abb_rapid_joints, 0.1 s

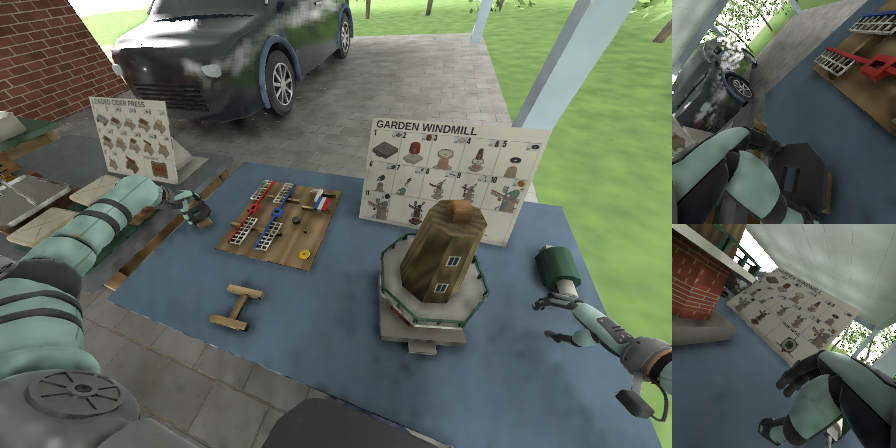R joints 10 79 -23 119 62 -17 29, 467 -283 48, 21 34 -92, 88 35 33, 36, tips 12 15 104, 18 63 105, 3 64 105. L joints 27 76 -13 54 99 -53 4, 517 681 51, 0 0 -100, -95 -30 0, 75, tips 13 3 104, 18 -84 105, 4 -85 105. Torso joints 162. Base. Head 20 36. Camera 196 31 551, 60 28 -75, 33 -94 -8
T_ROB_R: MoveAbsJ [10.0,79.0,-23.4,118.7,61.7,-17.0,29.2], vmax, fine, tool0;
T_ROB_R: g_MoveTo 36.0;
T_ROB_R: Set_thumb [12.1,14.9,104.1];
T_ROB_R: Set_index [17.9,63.3,105.3];
T_ROB_R: Set_middle [3.3,63.7,105.5];
T_ROB_L: MoveAbsJ [27.3,75.8,-12.8,53.6,98.6,-53.1,4.2], vmax, fine, tool0;
T_ROB_L: g_MoveTo 75.3;
T_ROB_L: Set_thumb [12.8,3.4,104.1];
T_ROB_L: Set_index [17.7,-84.4,105.3];
T_ROB_L: Set_middle [3.8,-84.7,105.0];
Set_torso [161.6];
Set_base [0.0,0.0,0.0];
Set_head [20.0,36.1];

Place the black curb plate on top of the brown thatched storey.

T_ROB_R: g_MoveTo 35.9;
T_ROB_R: Set_thumb [12.2,15.0,104.1];
T_ROB_R: Set_index [17.7,62.7,105.3];
T_ROB_R: Set_middle [3.3,63.6,105.5];
T_ROB_L: MoveAbsJ [27.3,76.7,-12.5,54.1,99.2,-54.1,4.8], vmax, fine, tool0;
T_ROB_L: g_MoveTo 60.6;
T_ROB_L: Set_thumb [13.0,-12.9,105.1];
T_ROB_L: Set_index [17.5,-74.5,107.1];
T_ROB_L: Set_middle [3.8,-78.9,105.3];
Set_base [0.0,-0.2,0.0];
